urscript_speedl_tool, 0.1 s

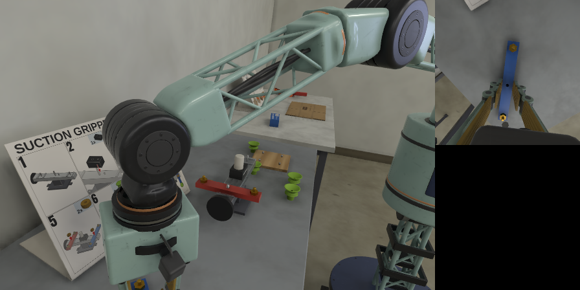R -77 469 322, 0 100 0, 90 0 44, 31. Base. Camera 500, 2 38 92, 100 -6 0

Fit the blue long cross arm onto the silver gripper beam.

speedl(in_tool([0.025, 0.020, -0.110, 0.00, 0.00, 0.00]), a=5)
rq_move(224)
set_base([0.000, 0.000, 0.00])
